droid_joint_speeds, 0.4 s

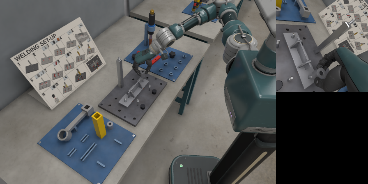R joints 84 96 -102 128 56 -44 39, 416 -327 97, 0 0 -100, 99 12 0, 20, tips 15 27 124, 24 61 126, 7 62 125, -10 42 56, -22 41 51. Torso joints 684. Base. Camera 399 471 860, 3 -65 -76, -100 -6 1

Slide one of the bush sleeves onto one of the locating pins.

[-0.03, -0.01, -0.03, -0.02, -0.06, 0.05, 0.03, 0.95, 0.000, 0.000, 0.000, 0.000, 0.000, 0.000, 0.000, 0.000, 0.000, 0.000, 0.000, 0.000, 0.000, 0.000, 0.000, 0.000, 0.000, 0.000, 0.000]
